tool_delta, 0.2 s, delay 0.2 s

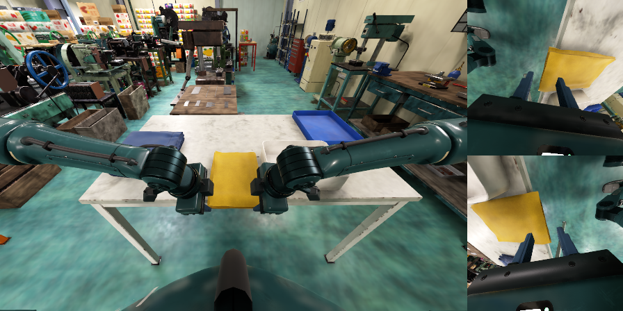R 67 382 263, -21 92 33, 1 34 -94, 47. L -75 382 262, 20 92 34, -1 -34 94, 46. Base. Head 0 40. Camera 505, 0 64 77, 100 0 0

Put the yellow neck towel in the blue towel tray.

R504506518524500495500 L502494519476500505500 B500500500 E501500
